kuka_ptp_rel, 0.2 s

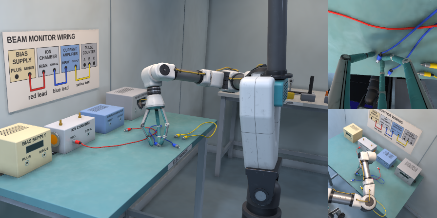R joints 75 60 -67 117 104 -96 -172, 468 -214 12, -26 25 -93, -65 -76 -3, 16, tips 0 -31 200, 3 2 199, -7 4 200. Torso joints 280. Base. Camera -110 1046 525, 39 -88 -26, -91 -42 4

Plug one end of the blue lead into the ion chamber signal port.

PTP_REL {A1 0.00, A2 -0.09, A3 -0.01, A4 -0.02, A5 -0.03, A6 0.02, A7 0.06}
GRIP(0.0)
